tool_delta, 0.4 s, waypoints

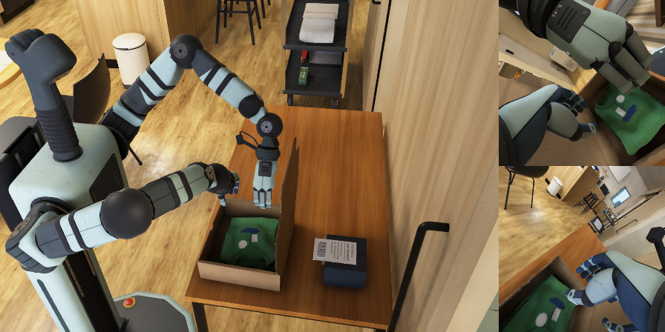R -99 883 906, 1 100 7, 18 -7 98, 33, tips 12 17 104, 18 62 105, 4 62 105, -10 63 102. L 0 880 897, 2 99 10, 17 -10 98, 32, tips 12 -17 104, 18 -61 105, 4 -62 105, -10 -62 102. Base. Camera 1869, -3 65 76, 100 4 0

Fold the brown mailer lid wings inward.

R491469488502496496527t500486500i500513500m500514500r500513500 L504529489503494508527t500513500i500486500m500486500r500486500 B500500500
